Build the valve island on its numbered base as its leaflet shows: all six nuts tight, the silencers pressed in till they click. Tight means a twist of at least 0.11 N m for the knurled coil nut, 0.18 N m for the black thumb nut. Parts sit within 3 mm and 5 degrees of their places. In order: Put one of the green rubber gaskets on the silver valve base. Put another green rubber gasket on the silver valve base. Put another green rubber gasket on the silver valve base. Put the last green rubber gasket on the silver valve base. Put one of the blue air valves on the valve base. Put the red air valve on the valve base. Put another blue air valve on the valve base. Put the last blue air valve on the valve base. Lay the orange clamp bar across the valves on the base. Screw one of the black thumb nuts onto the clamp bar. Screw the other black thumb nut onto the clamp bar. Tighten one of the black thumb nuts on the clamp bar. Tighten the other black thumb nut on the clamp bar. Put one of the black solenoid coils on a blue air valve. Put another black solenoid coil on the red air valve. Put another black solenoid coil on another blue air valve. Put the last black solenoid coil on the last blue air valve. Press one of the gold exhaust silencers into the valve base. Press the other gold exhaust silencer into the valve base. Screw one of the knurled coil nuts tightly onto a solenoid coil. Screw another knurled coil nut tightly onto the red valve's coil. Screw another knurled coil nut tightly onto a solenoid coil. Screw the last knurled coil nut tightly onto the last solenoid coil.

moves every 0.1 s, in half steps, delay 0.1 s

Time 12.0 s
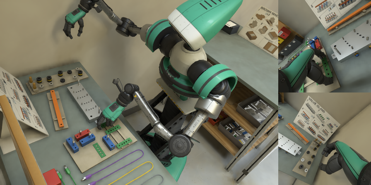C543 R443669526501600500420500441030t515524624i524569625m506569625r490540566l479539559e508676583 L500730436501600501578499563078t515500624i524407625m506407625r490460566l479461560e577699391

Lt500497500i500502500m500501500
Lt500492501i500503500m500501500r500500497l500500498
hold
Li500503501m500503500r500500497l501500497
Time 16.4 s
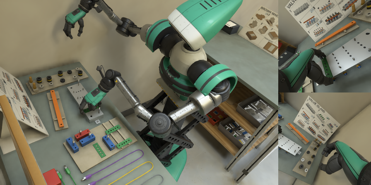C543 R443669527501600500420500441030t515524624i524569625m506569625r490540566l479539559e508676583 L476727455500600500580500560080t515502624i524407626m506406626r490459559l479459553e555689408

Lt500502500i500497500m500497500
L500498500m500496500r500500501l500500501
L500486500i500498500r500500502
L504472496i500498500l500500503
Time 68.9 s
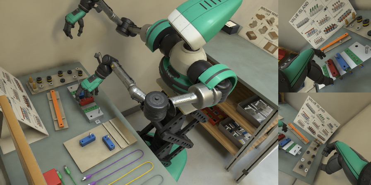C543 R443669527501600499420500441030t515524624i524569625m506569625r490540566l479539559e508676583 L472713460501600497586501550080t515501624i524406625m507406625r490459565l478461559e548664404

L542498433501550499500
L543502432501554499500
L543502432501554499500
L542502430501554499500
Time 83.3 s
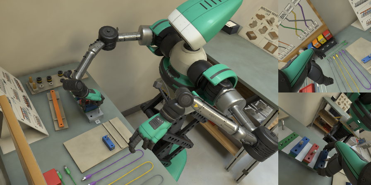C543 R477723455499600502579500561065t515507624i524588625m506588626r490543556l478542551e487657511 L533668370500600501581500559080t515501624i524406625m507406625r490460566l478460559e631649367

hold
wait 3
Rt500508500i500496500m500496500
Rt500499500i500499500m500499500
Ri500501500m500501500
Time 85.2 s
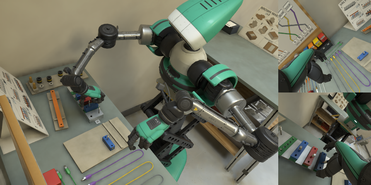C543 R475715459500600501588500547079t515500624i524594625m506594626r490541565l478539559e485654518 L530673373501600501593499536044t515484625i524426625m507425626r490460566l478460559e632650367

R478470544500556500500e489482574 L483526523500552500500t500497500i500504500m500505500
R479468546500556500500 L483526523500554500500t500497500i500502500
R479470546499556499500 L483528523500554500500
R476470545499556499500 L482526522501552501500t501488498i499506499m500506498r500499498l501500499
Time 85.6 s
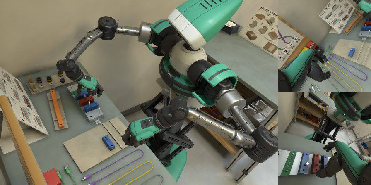C543 R472710467499600501599500515079t515500624i524594625m506594626r490541566l479539559e483651534 L527677377501600500600499504035t515479625i524429625m507429626r490460566l478460559e631651367

R476470545499556499500 L482526522500552500500t500498500i500501500m500501500r500499500l500500501
R478468544499556499500e511488581 L482526522499552501500i500499500m500499500r500500501
R479468546499556499500e514486579 L483526523499554501500
R479468546500556500500e518488577 L483526523500554500500
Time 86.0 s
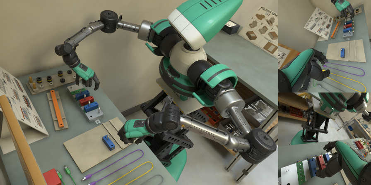C543 R467703477500600501595500470079t515500624i524594625m506594626r490541566l479539559e485649550 L523683382500600500593500463031t515476624i523430625m507430625r490460566l478461560e626653365

R478470544499556501500e520492573 L483526523500552500500e459502494
R478472544497556500500 L482528522500552500500
R478468544499556499500 L482524522500552500500
R479470546499556499500 L483528523500552500500
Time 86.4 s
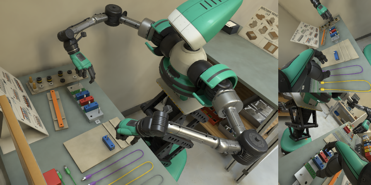C543 R463698485500600500579500439079t515500624i524594625m506594626r490541566l479539559e491648565 L520688386500600500576500435032t515476625i523430625m507430625r490460566l478460560e616654364

R478470544499556499500 L482526522500552500500
R478468544500556500500 L482526522499554499500
R478468544500554500500 L482526522499554499500
R479470546500554500500 L483526523500552500500
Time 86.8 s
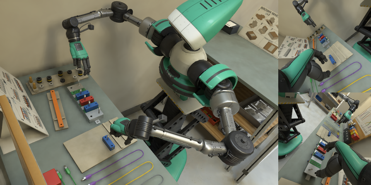C543 R458691495500600500545500411079t515500624i524594625m506594626r490541566l479539559e498649577 L516694392500600499542499409032t515476625i523430625m507430625r490460566l478460560e604657365

R479470546499556499500 L483526523500552500500e440506508
R478468544497556500500 L482526522499552501500
R478470544499556501500 L482526522499552501500
R478470544500556500500 L482526522499552499500
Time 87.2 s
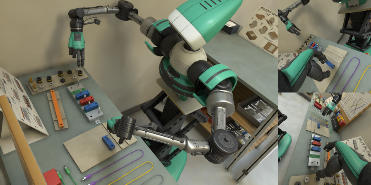C543 R454685503500600499512499401079t515500624i524594625m506594626r490541566l479539559e506650586 L512699396499600499511499401032t515476625i523430625m507430625r490460566l478460560e592659367

R481470544499556499500 L483526523499554499500
R478468544499556499500 L482526522499552499500
R479470546500556500500 L483528523500552500500
R478468544500556500500 L482528522500552500500e439502531
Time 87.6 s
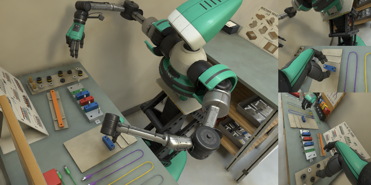C543 R449678513500600499468499405079t515500624i524594625m506594626r490541566l479539559e513652592 L508705401500600499470499405032t515476625i523430625m507430625r490460566l478460560e579661372

R479470543500556500500 L483528523499552499500
R479468543500556500500 L482524522497552500500
R479472543501554499500 L483526523499550501500
R479472540500550500500 L483522520500546500500
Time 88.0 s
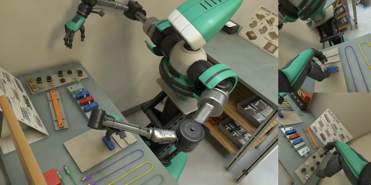C543 R445672522500600499434499425079t515500624i524594625m506594626r490541566l479539559e518653595 L505711405499600499437499422032t515476625i523430625m507430625r490460566l478460560e568662380

R486478529500538500500 L488518516499534499500e466496528
R492486518500526500500 L492510509499524499500e479490519
R497492508 Le488490508
L499500501
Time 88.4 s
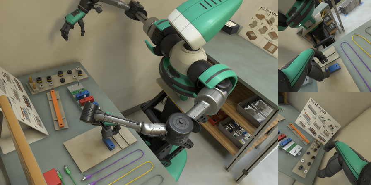C543 R442669526500600499420499440079t515500624i524594625m506594626r490541566l479539559e518653596 L503713408500600499424499435032t515476625i523430625m507430625r490460566l478460560e563661384

L500500500
R500500500500500500500
hold
hold
L501508499
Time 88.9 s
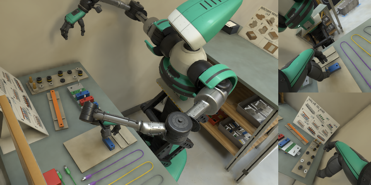C543 R442669526500600499420499440079t515500624i524594625m506594626r490541566l479539559e518653596 L503714408500600499424499435032t515476625i523430625m507430625r490460566l478460560e563661384

L501520499501500501500
L501536499503500500500
L500544500
L500546500
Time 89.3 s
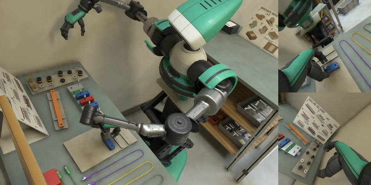C543 R442669526500600499420499440079t515500624i524594625m506594626r490541566l479539559e518653596 L503721408500600500424500435032t515476625i523430625m507430625r490460566l478460560e563664384

L500540500
L501530501
L500520500
L500510500
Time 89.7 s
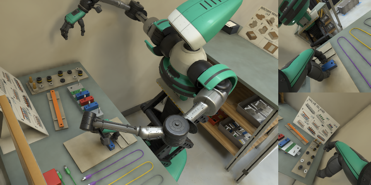C543 R442669526500600499420499440079t515500624i524594625m506594626r490541566l479539559e518653596 L503727407500600500424500435032t515476625i523430625m507430625r490460566l478460560e562667385

hold
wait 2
Lt500494500i500504500m500505500
hold
Li500504500m500505500
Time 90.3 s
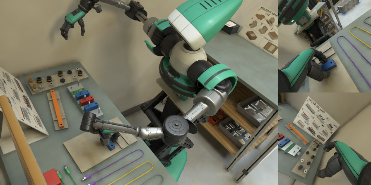C543 R442669526500600499420499440079t515500624i524594625m506594626r490541566l479539559e518653596 L503727408500600500424500435027t515474625i524432625m507432625r490460566l478460560e562668385

Lt500495500i500505500m500505500
Lt500500499m499500500
Li500505500
Lt500493498i500501499m500503498r500500499l501500499
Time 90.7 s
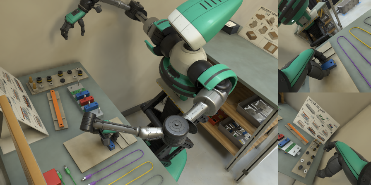C543 R442669526500600499420499440079t515500624i524594625m506594626r490541566l479539559e518653596 L503727408500600500424500435023t515473624i524436626m506435625r490460566l478460560e562668385

Lt501486497i499503499m500506498r500500497l501500498
Lt502482496i499505498m500508498l501500497
Lt502485496r500500497
Li499507498m500508497r500500497l500500497
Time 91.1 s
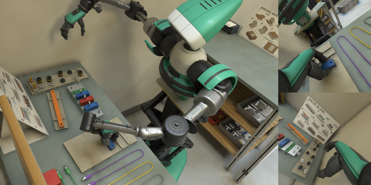C543 R442669526500600499420499440079t515500624i524594625m506594626r490541566l479539559e518653596 L503727408500600500424500435020t515470624i524436625m506435625r490460564l479460557e562668385

L500494500t501486496r500500497
L500484500r500500497l500500498
L499464501r500500497l501499498
L499446501e500472494
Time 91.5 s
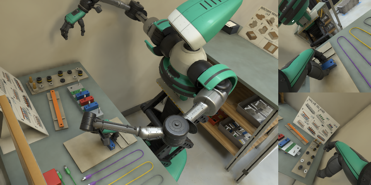C543 R442669526500600499420499440079t515500624i524594625m506594626r490541566l479539559e518653596 L503724408500600500424500435020t516470624i523436625m507435625r490460560l479460554e562666385

L491438516500492500500r500499497l500499498e494468500
L477442537500478500500
L458454564500464500500
L446464583500452500500r499499499l500499498
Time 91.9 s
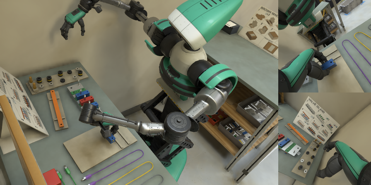C543 R443669526500600499420499440079t515500624i524594625m506594626r490541566l479539559e518652596 L499713414500600500434500425019t516470624i523436625m507436625r491459557l479459552e560662387

L438470593500446500500e472492528
L438470596500442500500e473490527
L437470597501442501500r500498499e474490528
L437470597501442501500e476490530
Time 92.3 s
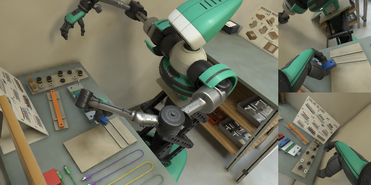C543 R442669526500600499420499440079t515500624i524594625m506594626r490541566l479539559e518653596 L488708431501600499462499407019t516470624i523436625m507436625r490459556l478458551e554660393

L437470597500442503500e474486531
L437472597500444503500e476484533
L435470598501444504500e474480537
L435472596500442503500e474478542
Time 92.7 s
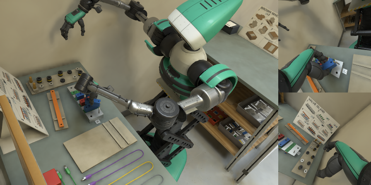C543 R442669526500600499420499440079t515500624i524594625m506594626r490541566l479539559e518653596 L474701454501600499506499400019t516470624i523436625m507436625r490457556l478458551e549657401

L435470596500442503500e473474551
L437470597500442503500e474470558
L438472596501446504500e472468565
L441480587500448503500
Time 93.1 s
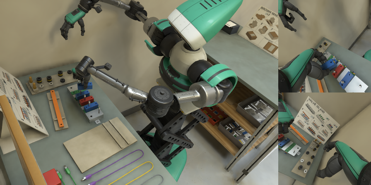C543 R442669526500600499420499440079t515500624i524594625m506594626r490541566l479539559e518652596 L463696471501600499540499408019t516470624i523436625m507436625r490457556l478458551e543651413

L454502568500458503500
L471528542500474503500
L486552518500488503500
L494566503
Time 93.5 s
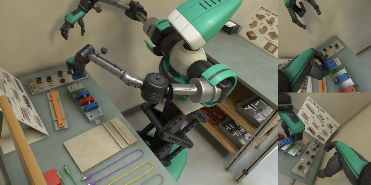C543 R442669527500600499420499440079t515500624i524594625m506594626r490541566l479539559e518653596 L455700484501600499562499421019t516470624i523436625m507436625r490457556l478458551e540651423

L499570501
L500572500
L500560500
L500544500
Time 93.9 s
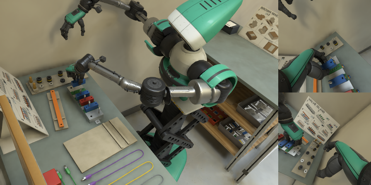C543 R442669526500600499420499440079t515500624i524594625m506594626r490541566l479539559e518653596 L455713484501600499562499422019t516470624i523436625m507436625r490457556l478458551e540659423

L501524499
L501510499
hold
hold
